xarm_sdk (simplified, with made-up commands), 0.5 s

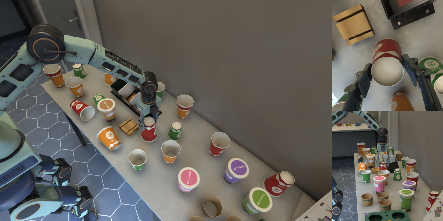R 556 -243 114, 0 0 -100, 99 -12 0, 64. Base. Camera 175 -659 915, 49 40 -78, 69 -72 6
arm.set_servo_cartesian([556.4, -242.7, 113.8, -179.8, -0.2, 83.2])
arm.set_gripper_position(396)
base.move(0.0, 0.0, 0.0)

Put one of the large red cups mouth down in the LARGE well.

arm.set_servo_cartesian([556.5, -242.5, 113.7, -179.9, -0.2, 83.3])
arm.set_gripper_position(358)
base.move(-0.1, 0.1, 0.0)
